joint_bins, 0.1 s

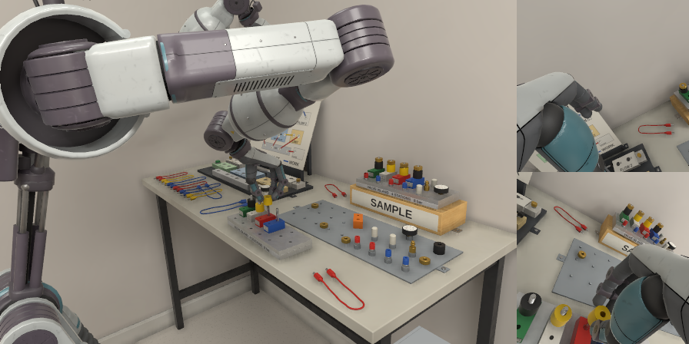R joints 110 27 -119 127 -138 87 -54, 552 -9 971, 5 0 -100, 96 -26 5, 19, tips 22 39 153, 34 78 155, 9 78 154. L joints 91 35 -45 102 52 -105 45, 752 159 1326, 0 0 -100, -100 0 0, 119, tips 22 14 152, 30 -130 154, 6 -130 154. Torso joints 534. Camera -126 -869 1372, 58 76 -29, 78 -62 -7

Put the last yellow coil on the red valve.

127 128 128 127 127 128 128 9 128 128 128 128 128 128 128 128 128 128 128 128 128 128 128 128 255 128 128 128 128 128 128 128 128 128 128
